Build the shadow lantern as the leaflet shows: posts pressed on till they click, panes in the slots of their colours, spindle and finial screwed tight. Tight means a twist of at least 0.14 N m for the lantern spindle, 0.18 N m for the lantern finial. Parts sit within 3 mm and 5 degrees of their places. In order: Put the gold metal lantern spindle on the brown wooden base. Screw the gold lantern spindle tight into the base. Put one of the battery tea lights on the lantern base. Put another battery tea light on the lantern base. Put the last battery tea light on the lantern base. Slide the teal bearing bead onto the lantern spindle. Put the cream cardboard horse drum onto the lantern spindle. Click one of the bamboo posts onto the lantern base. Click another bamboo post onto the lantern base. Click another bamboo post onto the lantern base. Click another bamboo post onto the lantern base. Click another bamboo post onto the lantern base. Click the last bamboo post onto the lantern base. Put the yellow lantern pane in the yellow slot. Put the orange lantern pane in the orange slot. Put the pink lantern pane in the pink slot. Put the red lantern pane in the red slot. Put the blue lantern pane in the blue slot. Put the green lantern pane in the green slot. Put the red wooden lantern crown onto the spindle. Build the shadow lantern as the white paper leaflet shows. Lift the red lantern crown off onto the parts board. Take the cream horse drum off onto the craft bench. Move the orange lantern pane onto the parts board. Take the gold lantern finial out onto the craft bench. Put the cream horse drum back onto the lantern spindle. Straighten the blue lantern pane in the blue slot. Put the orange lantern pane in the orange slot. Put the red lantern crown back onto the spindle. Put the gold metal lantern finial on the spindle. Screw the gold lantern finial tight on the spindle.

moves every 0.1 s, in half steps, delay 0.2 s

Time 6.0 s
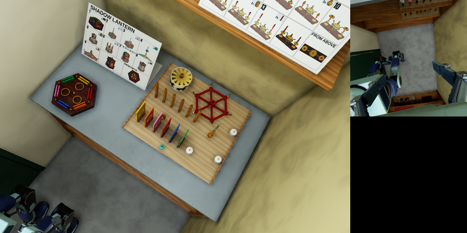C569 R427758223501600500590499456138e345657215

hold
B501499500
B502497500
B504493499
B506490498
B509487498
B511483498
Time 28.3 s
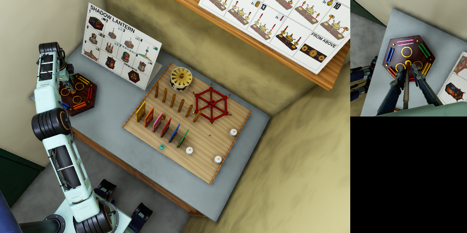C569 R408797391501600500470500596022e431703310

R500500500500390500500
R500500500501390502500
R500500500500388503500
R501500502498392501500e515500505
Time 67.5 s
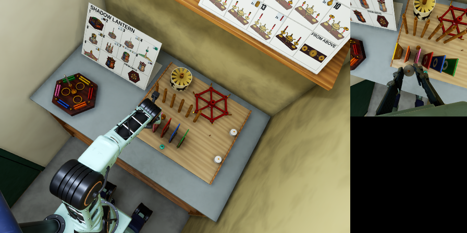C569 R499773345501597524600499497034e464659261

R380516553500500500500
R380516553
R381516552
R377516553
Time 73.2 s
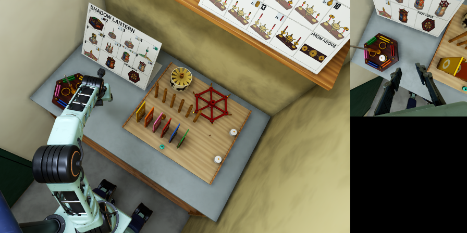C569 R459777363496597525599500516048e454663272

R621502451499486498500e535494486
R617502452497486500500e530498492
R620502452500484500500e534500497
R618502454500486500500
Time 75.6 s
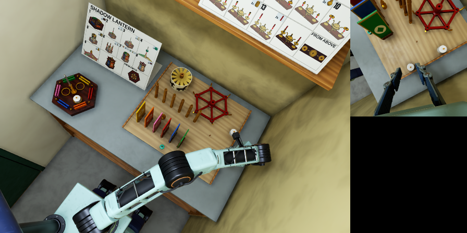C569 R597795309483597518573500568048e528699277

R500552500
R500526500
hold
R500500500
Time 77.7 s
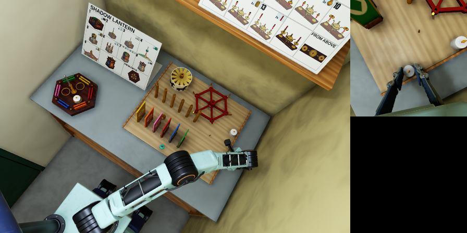C569 R597817309484597518573500569034e533709278

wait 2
R497468500
R488440495500498500500
R450440482500494500500
R407462469500488503500e441414495
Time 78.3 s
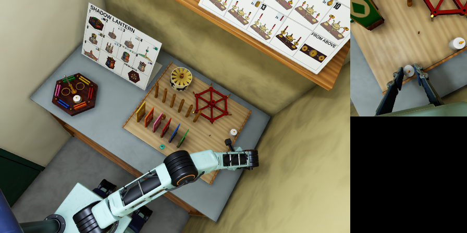C569 R596811308484597518572499569034e531704278

R382480461498484501500
R373488459498482501500
R368490463500482503500
R370490469498480504500
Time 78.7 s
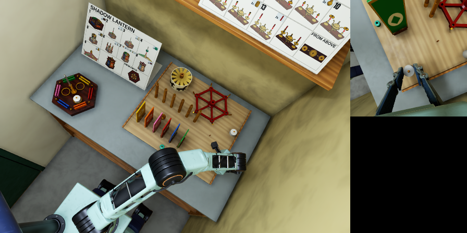C569 R572805300483597516565499576034e516684275

R372492483497480503500
R378490502498480501500e433456489
R385490522500478503500e436466497
R387490537500478503500
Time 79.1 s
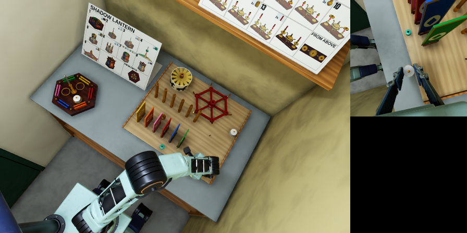C569 R545803296481597513553499585034e501672270

R394490554498478501500
R395490569498476501500
R397490580498476501500
R398488587500476503500
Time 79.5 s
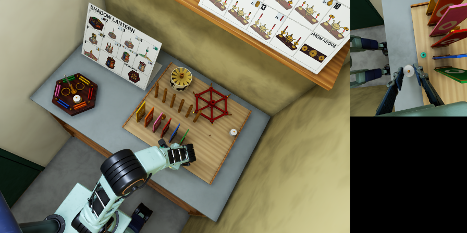C569 R520801308478597509537500593034e488666270

R401488590501476502500
R402490589501476502500e462506530
R401490587501476502500e463510534
R401490587501478502500e467512536
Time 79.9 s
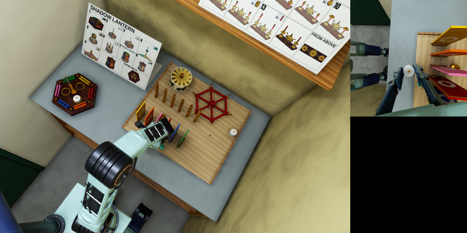C569 R498799327477597504519501598034e479667276

R402488589501478502500
R401488587501476502500
R401488587501476502500
R402490589501476502500
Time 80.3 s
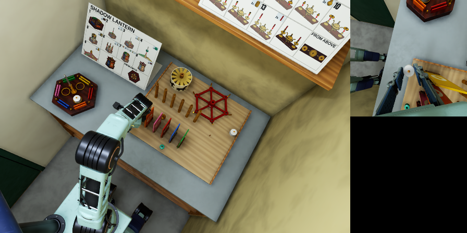C569 R475796347476597499501501600034e472670284

R401490590501476502500
R399490592503476500500e457540555
R398490590503476500500
R400490589503478500500
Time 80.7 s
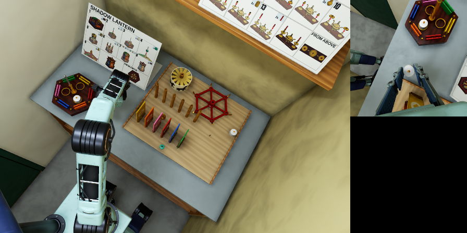C569 R453793367476597495482501598034e464678297

R399490592501478502500
R404490588501478502500
R412494578501478502500
R425498569503482500500
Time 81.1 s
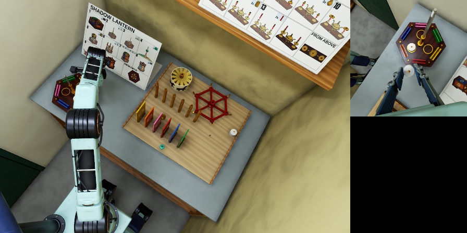C569 R430791386478597490465501594034e455694311

R437508559504486502500
R448524547501488502500
R468544530501492502500
R488560513
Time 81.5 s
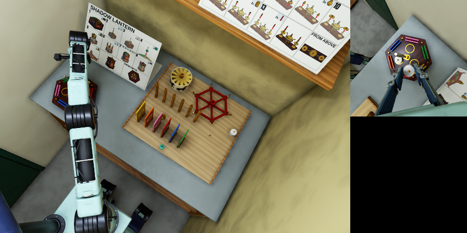C569 R416793399479597488454501589034e447717321

R498560504
R501556502
R501538502
hold
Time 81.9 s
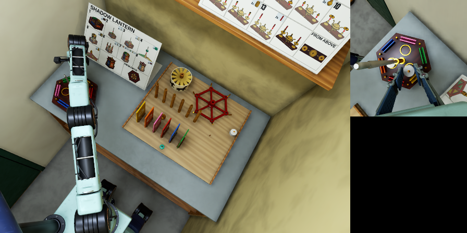C569 R414806401479597488453500588034e446725324

R501502502
R501498502
hold
hold
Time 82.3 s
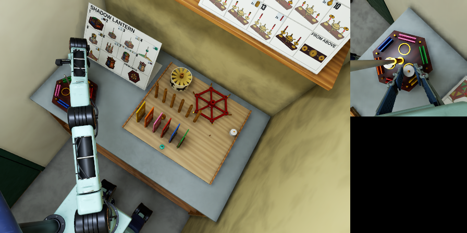C569 R414808401479597488453500588034e446726324

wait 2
R500502500
R502508499
R502512499
R502510499
R500510500
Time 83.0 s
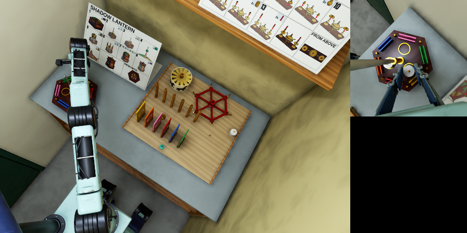C569 R414809400479597488453500588034e447726324

R500510500
R500512500
R500512500
R500510500
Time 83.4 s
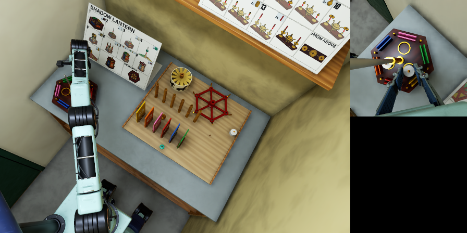C569 R414811400479597488453500588034e447727324

hold
hold
R500502500500500500515
R500502500500500500510
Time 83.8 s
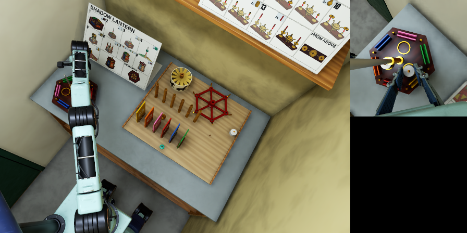C569 R414813400479597489453500588034e447728324

hold
hold
hold
hold
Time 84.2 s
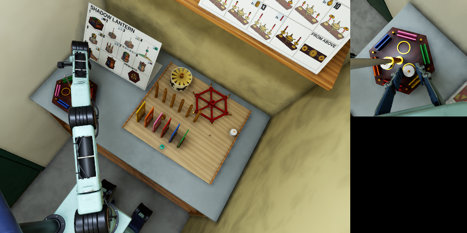C569 R414813400479597489453500588044e447728324

R500464500
R507430499500504500503
R543418495501520502500e519416479
R582432488498538501500e541396468
R613442485498550501500e556396460
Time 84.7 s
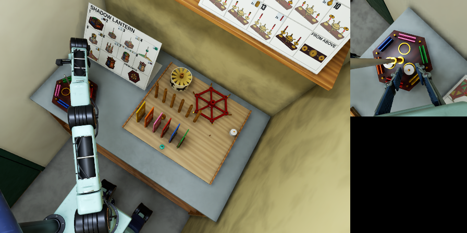C569 R416803400478597490455500590047e448718322

R625454483498556501500
R626460481500558500500
R629460482500562500500
R629460482498562501500
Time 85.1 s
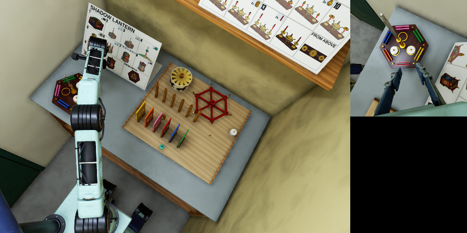C569 R441791397474597499493499600047e461697312

R629464484498562501500
R633466483500564500500
R632466482500566500500
R635468482500570500500e522476473
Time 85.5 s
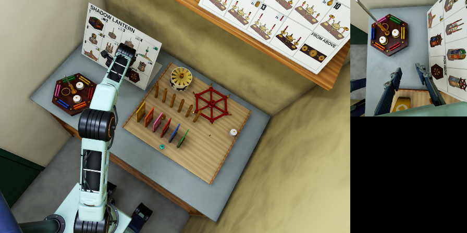C569 R470783393476596511540500592047e470686303

R630470486500568500500e517484480
R630472486500568500500e518488484
R632476485500570500500
R631482480502572499500
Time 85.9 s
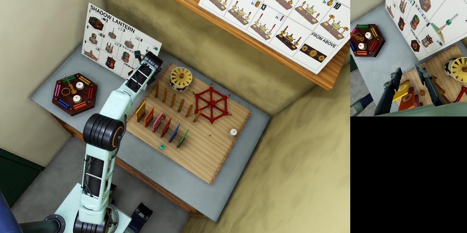C569 R499776390484596523581500558047e476681298

R632488476502572499500
R631496472502572499500
R626506469502568499500
R622516464500564497500e516520515
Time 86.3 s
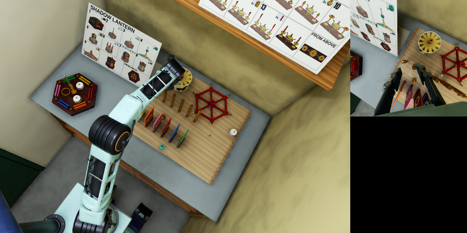C569 R529772385498596529600500506047e481682297

R620522458500564497500e520526520
R620532452502564499500e525530520
R619538448502562499500
R618542447500562497500
